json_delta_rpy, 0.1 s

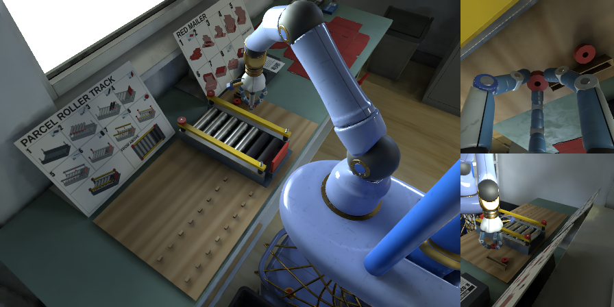R 516 -226 62, 0 0 -100, 49 -87 0, 22, tips 0 -18 145, 17 9 145, -17 10 145. Base. Camera 78 549 900, 35 -50 -79, -82 -57 0

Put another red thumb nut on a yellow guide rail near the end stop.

{"arm": {"position": {"x": 0.1, "y": -0.2, "z": 0.4}, "grip": 0.05, "thumb": {"thumb_x": 0.0, "thumb_y": -0.6, "thumb_z": 1.0}}}
